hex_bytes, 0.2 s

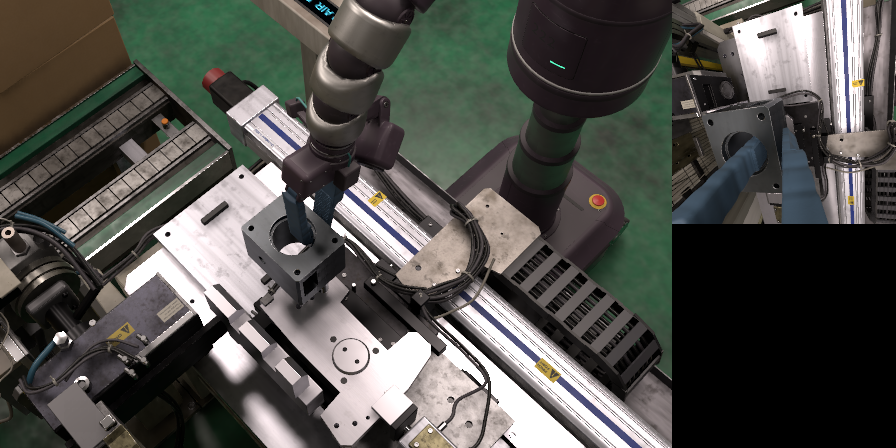R -58 1115 608, -14 98 -14, 71 20 68, 24. Camera 1365, -2 88 48, 100 3 0

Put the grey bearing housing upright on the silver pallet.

90780D82381280B813FFF
